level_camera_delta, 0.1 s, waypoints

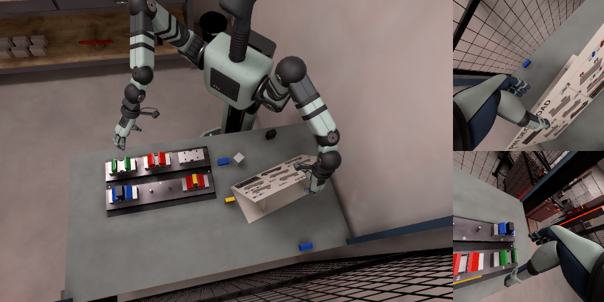R -298 950 472, 0 100 0, -56 0 -83, 81, tips 13 -10 103, 18 89 104, 3 90 105, -11 90 102. L 370 928 315, -14 87 48, -33 -50 80, 70, tips 12 2 104, 17 -81 106, 3 -81 105, -10 -80 102. Base. Camera 2129, 7 91 41, 100 -8 0

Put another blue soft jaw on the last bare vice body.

R499502494500500500500 L499502494500499499501t500500500i500500500m500500500r500500500 B545531424
